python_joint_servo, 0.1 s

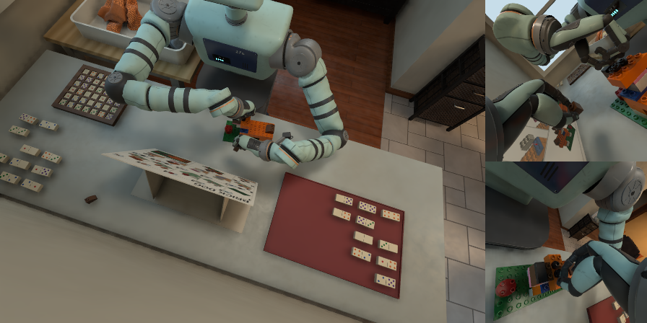R joints 103 27 -70 109 134 -74 -21, 307 108 870, -3 2 -100, -75 66 3, 0, tips 15 34 90, 16 42 91, 6 36 60. L joints 41 49 -9 121 134 -91 -9, 422 120 868, -10 -42 -90, 1 91 -42, 4, tips 15 -27 104, 15 -50 105, 6 -38 53. Torso joints 122. Base. Camera 777 199 1597, -39 -6 -92, -30 95 6
right.servo_j([1.795, 0.479, -1.218, 1.906, 2.341, -1.287, -0.359])
right.gripper.move(0.000)
right.move_thumb(0.015, 0.034, 0.090)
right.move_index(0.016, 0.042, 0.091)
right.move_middle(0.006, 0.036, 0.060)
left.servo_j([0.715, 0.859, -0.151, 2.104, 2.342, -1.593, -0.160])
left.gripper.move(0.004)
left.move_thumb(0.015, -0.027, 0.104)
left.move_index(0.015, -0.050, 0.105)
left.move_middle(0.006, -0.038, 0.053)
torso.move(0.122)
base.move(0.000, 0.000, 0.000)

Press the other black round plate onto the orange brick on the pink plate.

right.servo_j([1.792, 0.477, -1.220, 1.906, 2.336, -1.286, -0.360])
right.move_thumb(0.016, 0.041, 0.087)
right.move_index(0.018, 0.035, 0.087)
right.move_middle(0.006, 0.036, 0.057)
left.gripper.move(0.000)
left.move_thumb(0.017, -0.042, 0.099)
left.move_index(0.016, -0.034, 0.099)
